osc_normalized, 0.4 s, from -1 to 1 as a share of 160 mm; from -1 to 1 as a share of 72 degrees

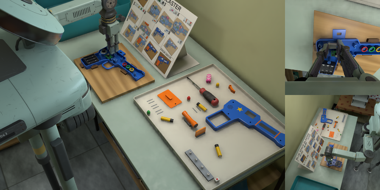R 612 351 63, 0 0 -100, 6 -100 0, 24. Base. Camera -41 -734 1004, 43 56 -71, 78 -62 -3

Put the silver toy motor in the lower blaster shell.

[-0.002, 0.003, -0.010, 0.000, 0.000, 0.000, 0.79, 0.000, 0.000, 0.000]
